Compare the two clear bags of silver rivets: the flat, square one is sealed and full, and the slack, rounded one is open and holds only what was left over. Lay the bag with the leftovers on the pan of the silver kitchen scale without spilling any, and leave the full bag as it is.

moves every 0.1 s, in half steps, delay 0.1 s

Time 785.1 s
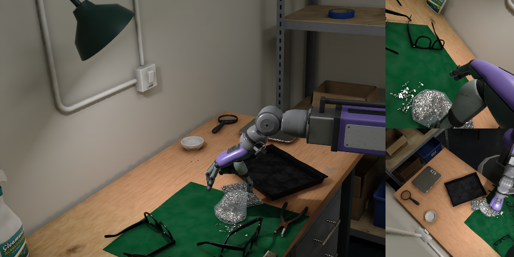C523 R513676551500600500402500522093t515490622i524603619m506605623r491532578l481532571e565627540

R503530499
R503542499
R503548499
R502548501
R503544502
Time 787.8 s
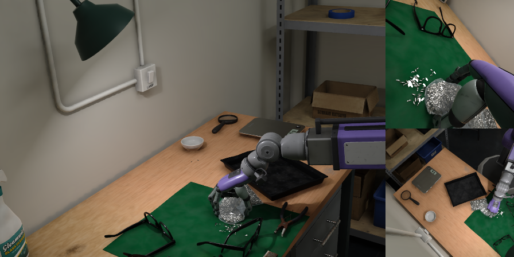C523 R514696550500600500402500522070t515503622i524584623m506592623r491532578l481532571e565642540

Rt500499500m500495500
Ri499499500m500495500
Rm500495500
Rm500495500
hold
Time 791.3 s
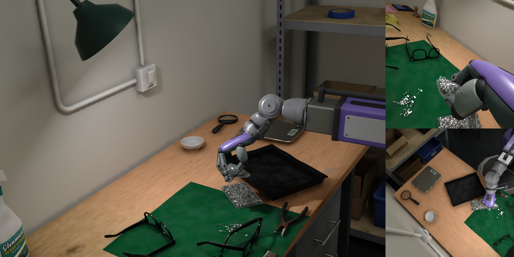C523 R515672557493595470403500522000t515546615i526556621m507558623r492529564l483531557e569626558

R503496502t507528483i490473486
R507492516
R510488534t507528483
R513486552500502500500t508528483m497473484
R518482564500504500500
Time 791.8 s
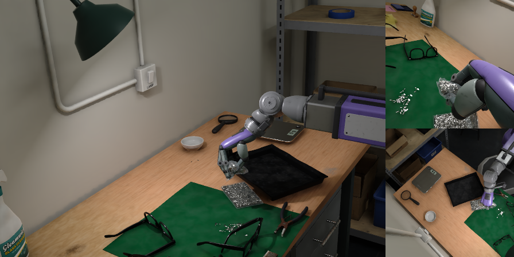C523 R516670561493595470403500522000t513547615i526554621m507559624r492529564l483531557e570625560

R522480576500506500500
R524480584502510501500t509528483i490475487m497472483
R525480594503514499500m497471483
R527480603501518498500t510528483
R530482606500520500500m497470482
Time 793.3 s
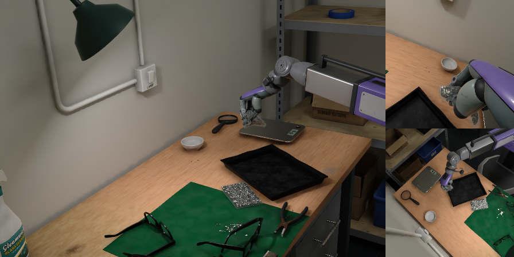C523 R535663638479595477427500568000t506549615i523546618m507560626r492529564l483531557e584618611

R528506605502520501500
R528510605502518501500
R527514603503514499500
R526518597501510498500m496469481
R525522592
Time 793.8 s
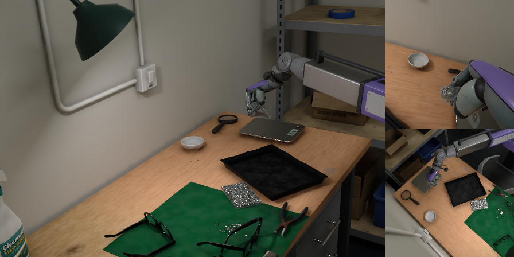C523 R542666665476595480438500578000t504549614i522544617m507560626r492529564l483531557e587620632

R522526583504502498500
R518528576507502497500
R515532565507502492500t517528483
R513536557508500491500
R510538546509500489500
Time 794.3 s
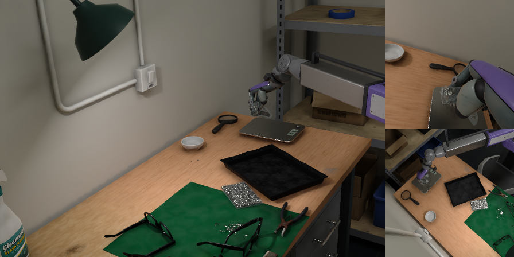C523 R547674685479596483439501579000t503549614i522542617m508560626r492529564l483531557e589626650

R509540536510500492500
R505540524507500492500
R502538515506500494500i495487492
R501532510
R501528505504502498500
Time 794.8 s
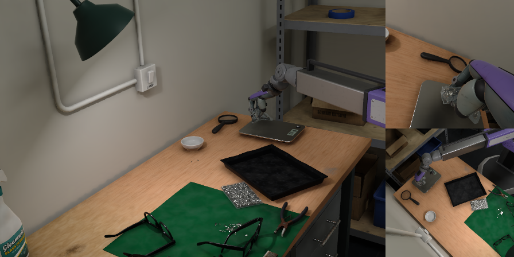C523 R548685693485598488439500579000t502550614i521542616m508560626r492529564l483531557e587635657

R502522501
R499516497
R501510498
Rm495469481
hold
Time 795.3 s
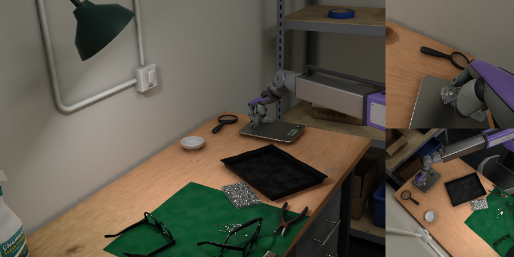C523 R548691694486598490440500580000t502551613i521542617m508561626r492529564l483531556e586640657

Rt518526485
Rt519526484
hold
Rt516514494i499498498m497480488r499500502l500500502
Rt513483508i504521506m499506497r499501506l500500508
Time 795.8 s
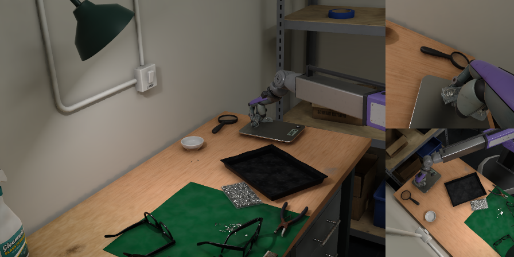C523 R548691694486598490440500580000t501551613i521542617m508560626r492529564l483531557e587640657

Rt512462510i503542507m500524498r499502511l500501511
Rt511457507i502536504m503530498r500502510l500501507
Rt510461500i499527499m501526497r500502508
Rt508475496i498511499m500512498l500501502
Rt506486496i498503500m499501500l500501505
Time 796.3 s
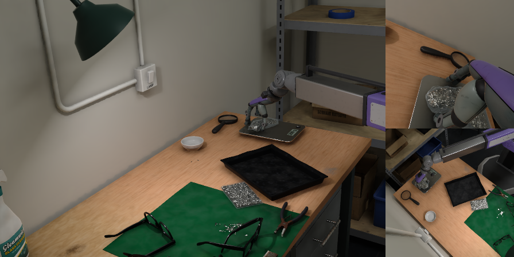C523 R548691694486598490439500580074t516501622i525588623m507592622r492531577l483532566e587640657

Rt500504500
Rt498510502i500499500m500497501r500500499
Rt497511502r500500499
Rt497506501m500499500
hold
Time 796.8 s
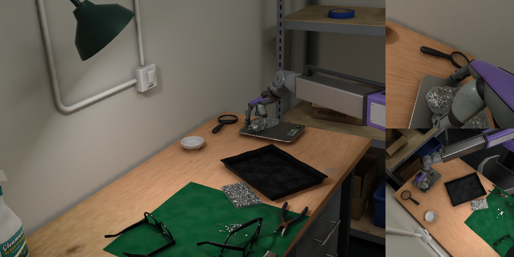C523 R548691694486598489440500580070t517504622i524589623m506590623r492532579l482532570e587640657

Rt498502500
Rt499499500i500503499m500503500
R501488498t499494500i500507499m500507500
R501478498t499489500i500509498m500510500
R501466498t500489500i500510498m500511500
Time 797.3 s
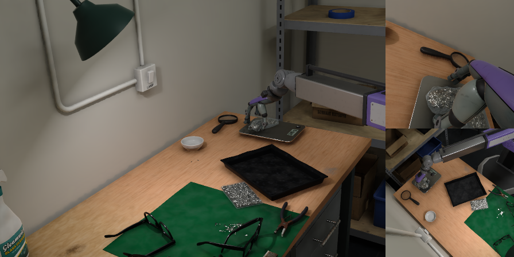C523 R548689694486598489440500580077t514502622i524593622m506594623r492532579l482532570e587639657

R500456500t501490500i500509498m500510500
R500444500m500506500
R501436498
R501430498
R501432498
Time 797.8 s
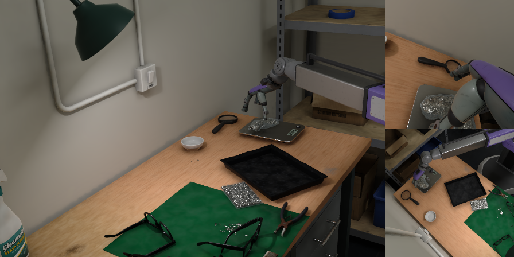C523 R548677694486598490440500580093t515490622i524604619m506605623r492532579l482532570e586629657

R501440498
R503456499
R503472499
hold
R501496498
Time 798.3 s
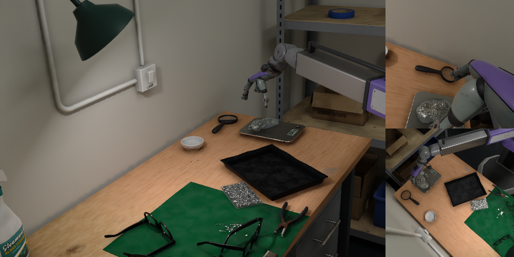C523 R548666694486598490440500580093t515489622i524604619m506605623r492532579l482532570e587618657

hold
hold
hold
hold
R499498497
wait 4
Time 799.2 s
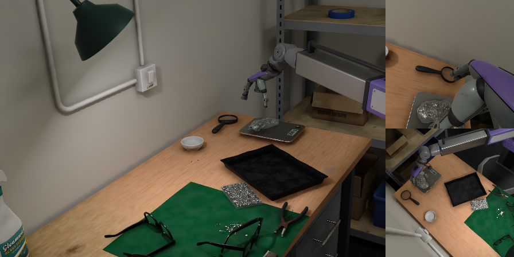C523 R548666693486598489440500580093t515489622i524604619m506605623r492532579l482532570e586618657

hold
hold
hold
hold
hold
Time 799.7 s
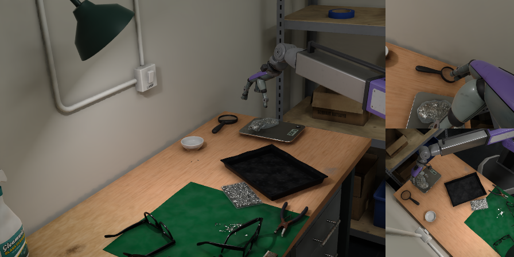C523 R548666693486598489440500580093t515489622i524604619m506605623r492532579l482532570e586618657

done
